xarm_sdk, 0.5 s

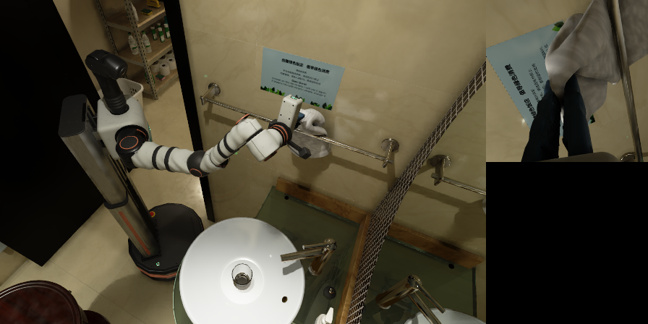R 601 -349 608, 79 56 -26, -21 -15 -97, 9. Camera 239 -904 1180, 20 60 -77, 95 -31 0
arm.set_servo_cartesian([600.7, -349.5, 608.3, -104.9, -0.3, -54.8])
arm.set_gripper_position(76)

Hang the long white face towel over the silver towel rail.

arm.set_servo_cartesian([584.5, -380.6, 527.0, -116.7, -0.5, -58.5])
arm.set_gripper_position(3)
